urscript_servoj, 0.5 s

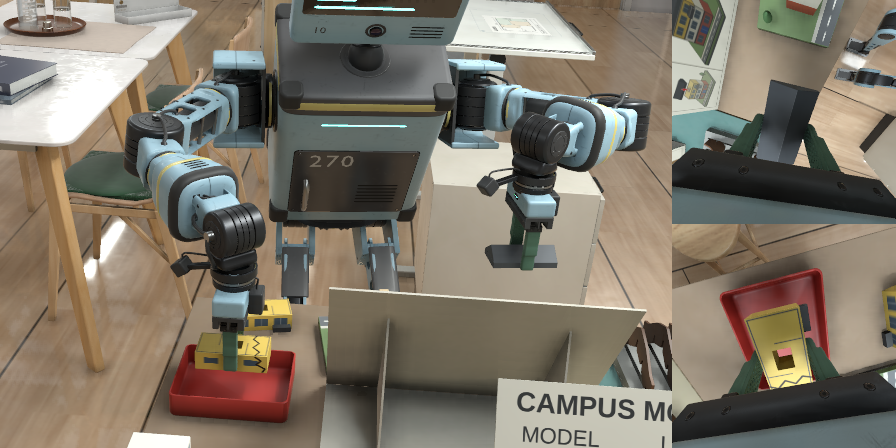R joints 127 30 -99 62 96 -85 -49, 660 -262 818, 0 0 -100, -99 17 0, 55. L joints 134 42 -89 97 -81 97 -36, 541 222 921, 0 0 -100, -100 1 0, 55. Torso joints 306. Base. Camera 1783 -279 1568, -90 13 -43, 12 99 5
servoj([2.2088, 0.5286, -1.7243, 1.0775, 1.6734, -1.4831, -0.8619]) # right
rq_move(127) # right
servoj([2.3354, 0.7394, -1.5524, 1.6889, -1.4224, 1.6950, -0.6251]) # left
rq_move(127) # left
set_torso([0.306])
set_base([0.000, 0.000, 0.0000])

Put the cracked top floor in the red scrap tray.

servoj([2.1863, 0.5217, -1.7233, 1.0623, 1.6631, -1.4655, -0.8689]) # right
rq_move(153) # right
rq_move(153) # left
